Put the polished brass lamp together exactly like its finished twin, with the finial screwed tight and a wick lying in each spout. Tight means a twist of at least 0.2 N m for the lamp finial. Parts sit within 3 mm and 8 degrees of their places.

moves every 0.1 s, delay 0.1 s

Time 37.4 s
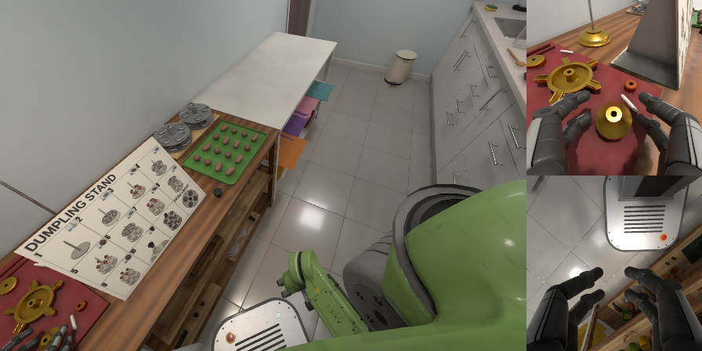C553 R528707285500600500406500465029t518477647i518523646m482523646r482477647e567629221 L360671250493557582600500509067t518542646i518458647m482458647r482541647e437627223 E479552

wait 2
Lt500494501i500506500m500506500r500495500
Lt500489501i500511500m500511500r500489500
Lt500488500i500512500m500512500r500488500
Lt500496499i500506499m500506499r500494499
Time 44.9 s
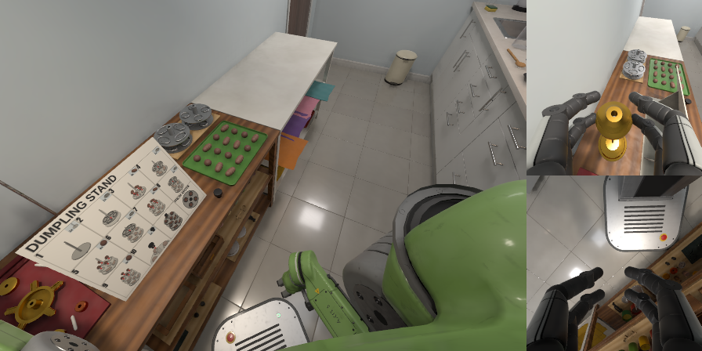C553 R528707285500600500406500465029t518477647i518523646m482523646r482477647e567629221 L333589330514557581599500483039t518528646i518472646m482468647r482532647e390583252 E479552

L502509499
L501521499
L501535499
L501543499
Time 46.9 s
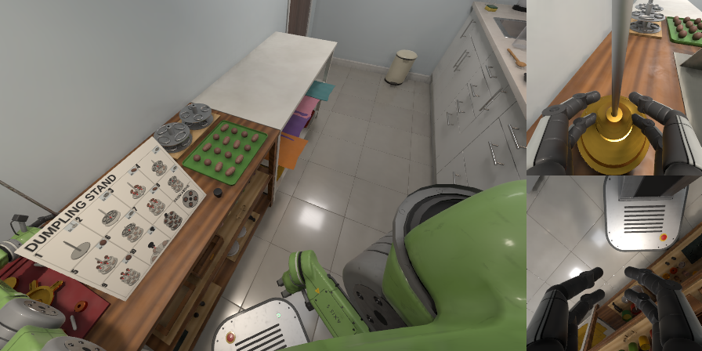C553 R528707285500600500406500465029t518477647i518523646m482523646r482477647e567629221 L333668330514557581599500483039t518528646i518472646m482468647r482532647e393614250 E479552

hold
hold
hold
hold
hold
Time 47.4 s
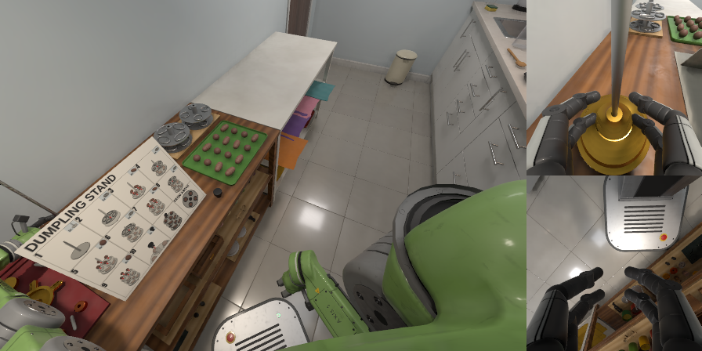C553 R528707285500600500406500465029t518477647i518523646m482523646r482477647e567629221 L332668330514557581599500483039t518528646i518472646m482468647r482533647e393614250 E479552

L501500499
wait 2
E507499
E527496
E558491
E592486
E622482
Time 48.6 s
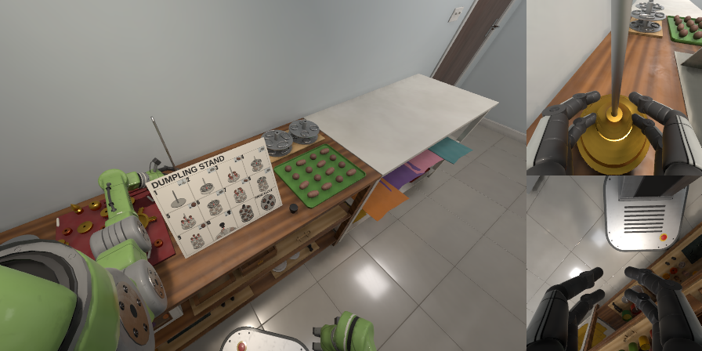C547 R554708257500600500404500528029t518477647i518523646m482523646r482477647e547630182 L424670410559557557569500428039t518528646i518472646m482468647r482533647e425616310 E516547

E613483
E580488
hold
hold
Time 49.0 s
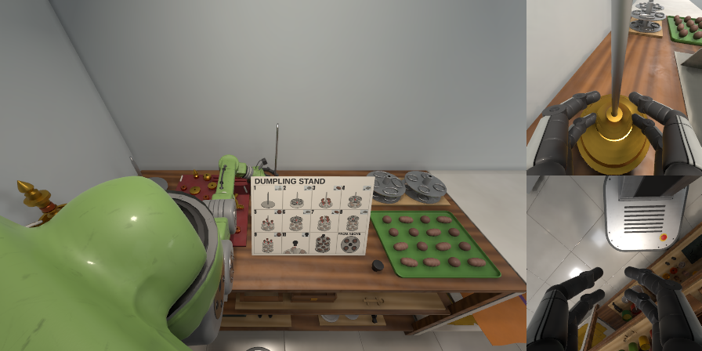C543 R560710226500600500431500572029t518477647i518523646m482523646r482477647e516632165 L523671423580557520524500403039t518528646i518472646m482468647r482533647e474617336 E546543

hold
hold
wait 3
Lt500506500i500494500m500536486r500464486
Lt500511500i500489500m500530488r500469488
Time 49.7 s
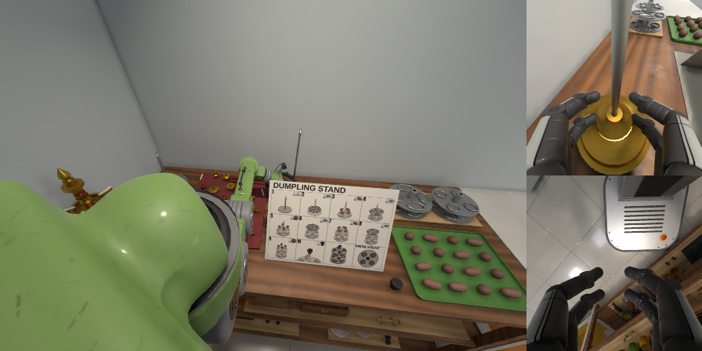C542 R560710222500600500436500577029t518477647i518523646m482523646r482477647e512632164 L537671421581557514517500401039t518528646i518472646m482468647r482533647e482617337 E550542

Lt500514500i500486500m500525491r500474491
Li500489500m500523491r500476491
Lm500521493r500478492
Lm500520494r500480493
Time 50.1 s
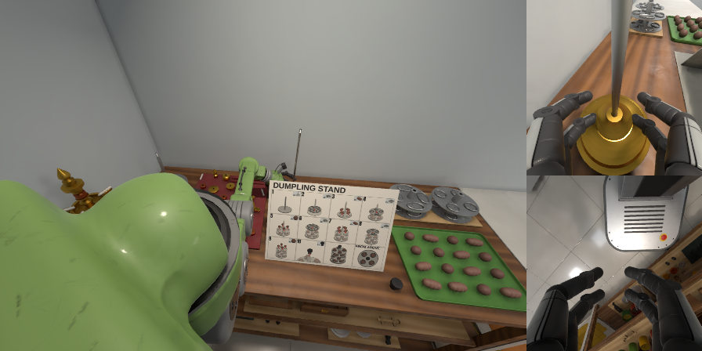C542 R559710222500600500436500577029t518477647i518523646m482523646r482477647e511632163 L537671421581557514517500401066t518541647i518460646m482468646r482533646e482617337 E550542

Lm500518495r500481494
Lm500516495r500483495
Lm500514496r500485496
Lm500512497r500486497
Lm500511498r500488498
Lm500509498r500490498
Lm500507499r500492499
Lm500505499r500494499
Lm500503500r500495500
Lm500502500r500497500
Lm500500501r500499500
Lm500499500r500500501
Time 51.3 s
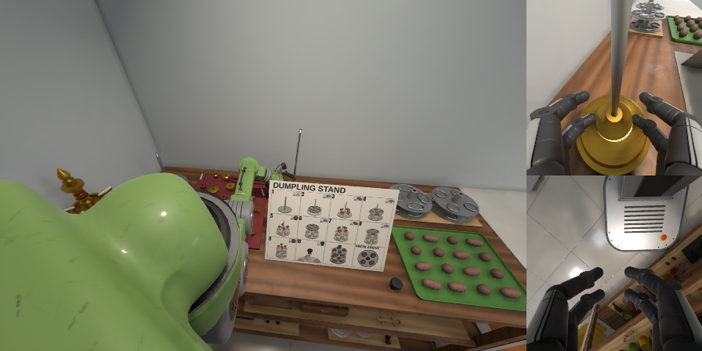C542 R559710222500600500436500577029t518477647i518523646m482523646r482477647e512632164 L537671421581557514517500401069t518543646i518457646m482466646r482534646e482617337 E550542

Lm500497500r500502500
Lm500496500r500503500
Lm500495501r500504500
Lm500494500r500504500
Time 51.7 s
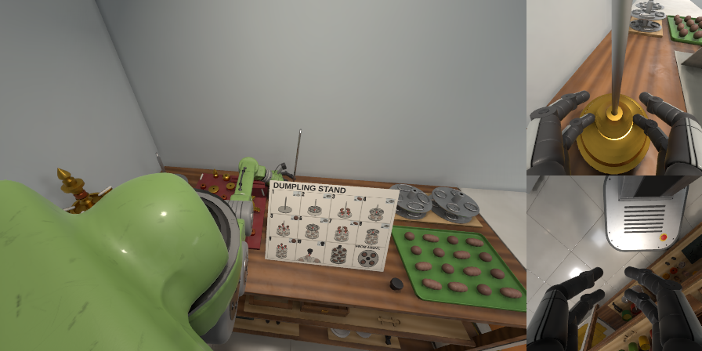C542 R560710222500600500436500577029t518477647i518523646m482523646r482477647e512632163 L537672421581557514517500401069t518543646i518457646m482462646r482537646e482617337 E550542

Lm500496500r500505500
Lm500497500
L498497498r500503500
L491493497
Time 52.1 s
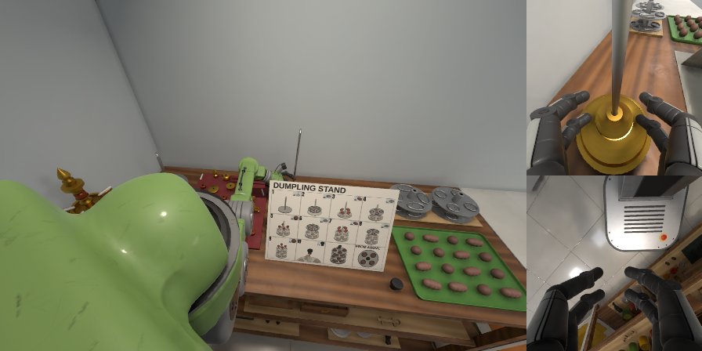C542 R560710222500600500436500577029t518477647i518523646m482523646r482477647e512632163 L537672421581557514517500401069t518543647i518457646m482458646r482542646e482617337 E550542

L482487495
L472481493501500498500
L461479491501500496500
L450480488501500495500
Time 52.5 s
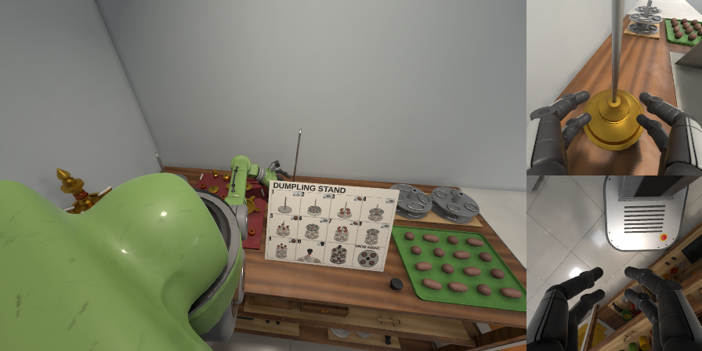C542 R559710222500600500436500577029t518477647i518523646m482523646r482477647e512632163 L528666419582556515518500402070t518543646i518457646m482457647r482543646e478618334 E550542

L443481485501498495500
L440484481500494498500
L441488476499492501500
L444493468498490504500
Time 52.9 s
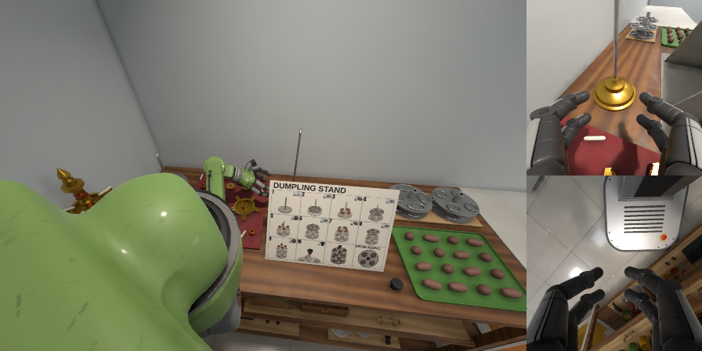C542 R560710221500600500436500577029t518477647i518523646m482523646r482477647e512632163 L504659413583552521524501403070t518543646i518457646m482457647r482543646e469620326 E550542

L450497460498489506500
L457500452498490506500
L463502447498492504500e503511452
L468504443498495502500e506511454
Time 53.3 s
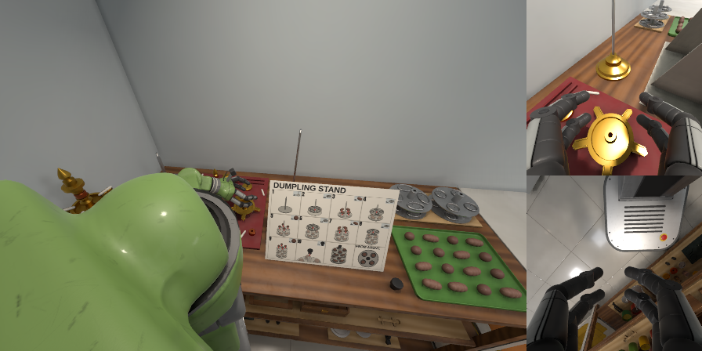C542 R560710222500600500436500577029t518477647i518523646m482523646r482477647e512632164 L484658396574559532539501408070t518543646i518457646m482457647r482543646e466625308 E550542

L473504444499497500500
L479504450500499498500
L484504459500501497500
L489504471
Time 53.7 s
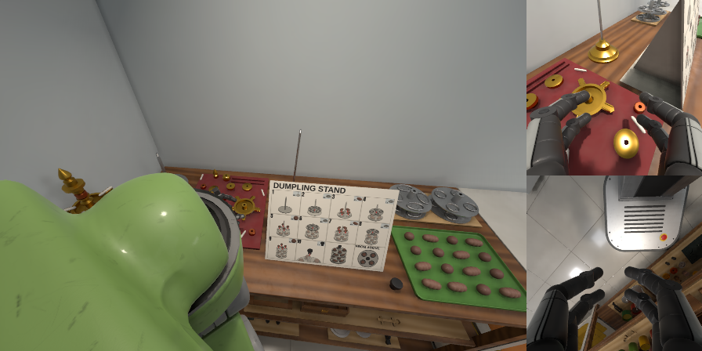C542 R560710222500600500436500577029t518477647i518523646m482523646r482477647e512632164 L473660375573559536543501410070t518543646i518457646m482457647r482543646e469629290 E550542

L493503482500501498500
L498502492
hold
L500500500500501500500
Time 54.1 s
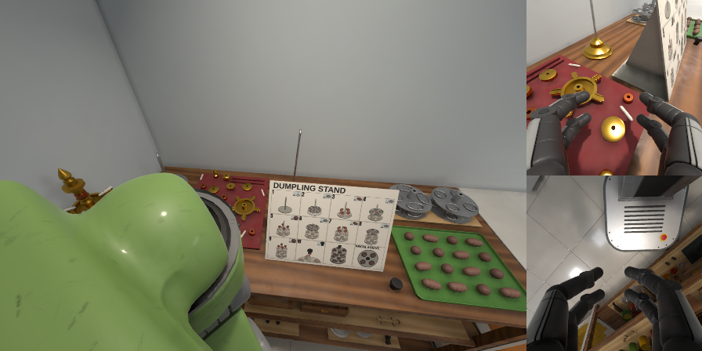C542 R560710222500600500436500577029t518477647i518523646m482523646r482477647e512632164 L470661368574557535543500410070t518543646i518457646m482457647r482543646e471628285 E550542

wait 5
L501500500
hold
hold
L501506500t500498500i500502500m500502500r500498500
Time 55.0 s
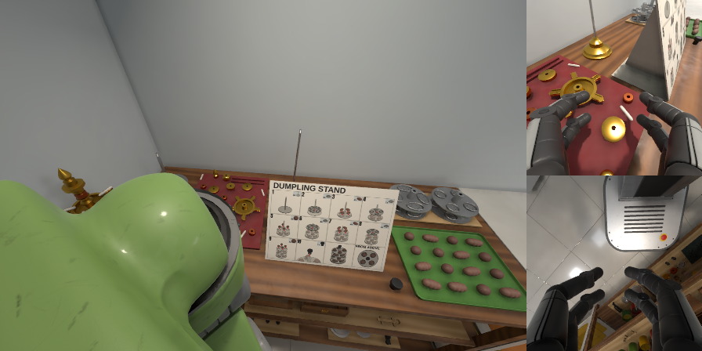C542 R560710222500600500436500577029t518477647i518523646m482523646r482477647e512632164 L470661368575557535542500409070t518543646i518457646m482457647r482543646e471628286 E550542

L502514500t500497500i500505500m500504500r500495500
L501522499t500488499i500518498m500517498r500482498
L501525499500500501500t500498500i500503500m500503500r500497500
L500524500i500498500m500498500r500502500
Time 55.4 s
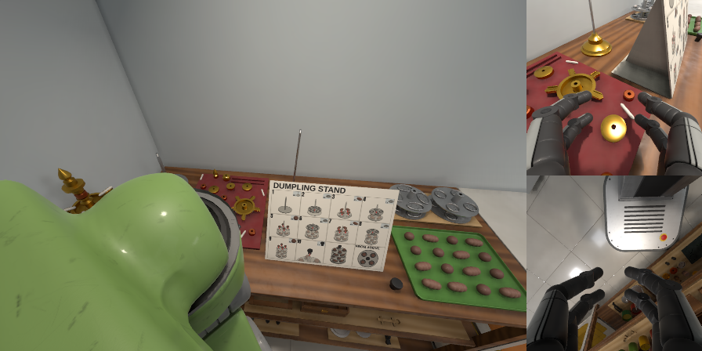C542 R560710222500600500436500577029t518477647i518523646m482523646r482477647e512632164 L471667368575557534542500409059t518538646i518463646m482463646r482537646e471630286 E550542

L500520500i500493501r500507501
L500515499
L501511499m500499500
L501506499
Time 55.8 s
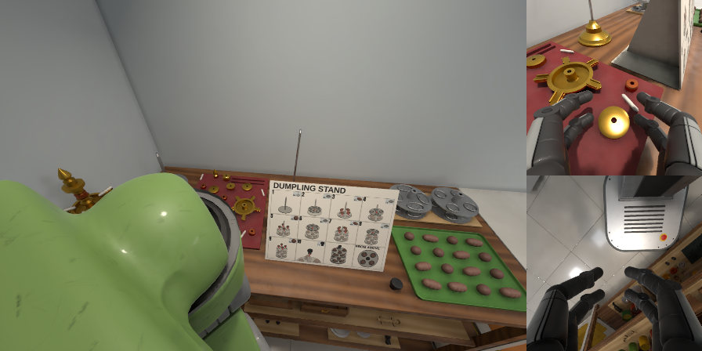C542 R560710222500600500436500577029t518477647i518523646m482523646r482477647e512632164 L470675368574557534542500409061t518539646i518462646m482461646r482538646e471633286 E550542

Lr500501500
hold
hold
Lt500494500i500506500m500506500r500495500
Lt500489500i500511500m500511500r500489500
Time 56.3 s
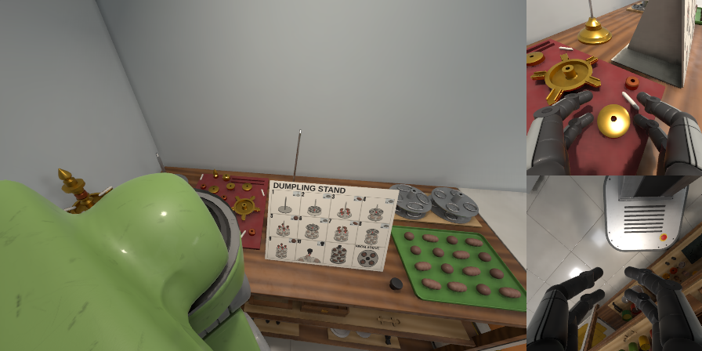C542 R560710222500600500436500577029t518477647i518523646m482523646r482477647e512632164 L470677368574558535542500409062t518539647i518461647m482461646r482538646e471633286 E550542

Lt500496500i500505500m500505500r500494500
Lt500487497i500520495m500520495r500477495
Lt500477492i500534487m500535487r500464487
Lt500470488i500541480m500543480r500456480
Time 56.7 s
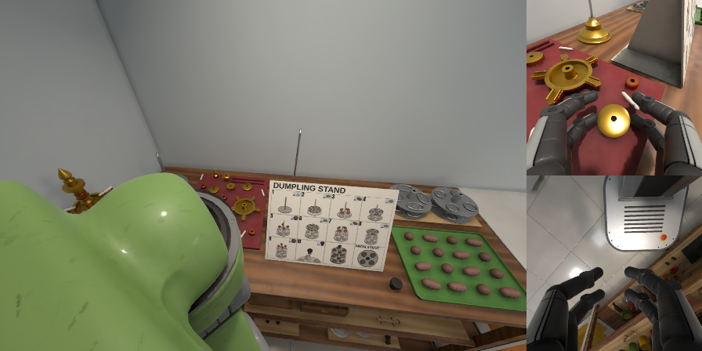C542 R560710222500600500436500577029t518477647i518523646m482523646r482477647e512632164 L470677368574558534542500409043t518530646i518471646m482469646r482531646e471633286 E550542

L500500500500500500500t500483493i500524489m500538484r500460483
Lt500517507i500475510m500502501r500496501
Li500474511r500495501
Lt500515506i500476509m500503502
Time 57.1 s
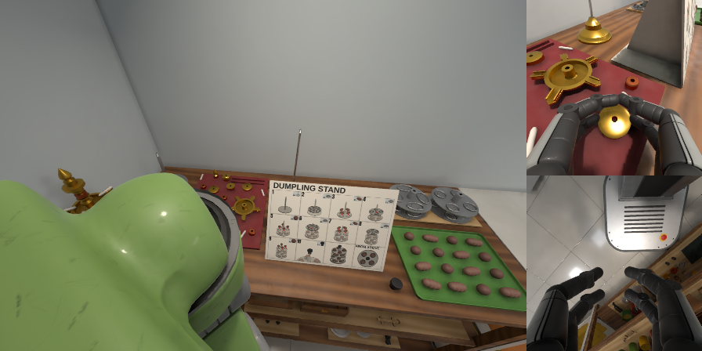C542 R560710222500600500436500577029t518477647i518523646m482523646r482477647e512632164 L470677368574558534542500409000t518512641i518497637m482471646r482531646e471633286 E550542

L501501500r500493501
Lm500506500r500492500
Lr500491499
Lm500507499
Lr500490498
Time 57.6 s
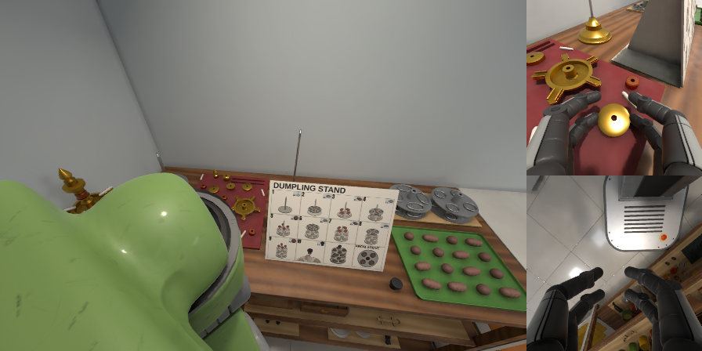C542 R560710222500600500436500577029t518477647i518523646m482523646r482477647e512632164 L470677369574558534542500409038t518527647i518473646m482469648r482531648e471633286 E550542

Lm500508498r500489498
Lm500509498
Lr500488497
Lm500510497
Lm500511497r500487497
L501500500r500486497
L501498500m500512497r500486497
L501493500m500513497r500485496
L501486500
L502477502500501500500m500514497r500485496
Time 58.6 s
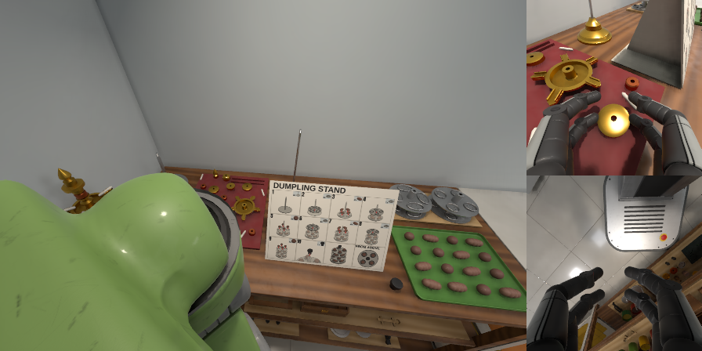C542 R560710222500600500436500577029t518477647i518523646m482523646r482477647e512632164 L471676368574558534542500409038t518527647i518473646m482469647r482530647e471633286 E550542

L504468506500502500500m500515496r500484496
L508459513500503500500
L513453521500505500500m500516496r500483496
L517449528500506500500m500517496r500483495
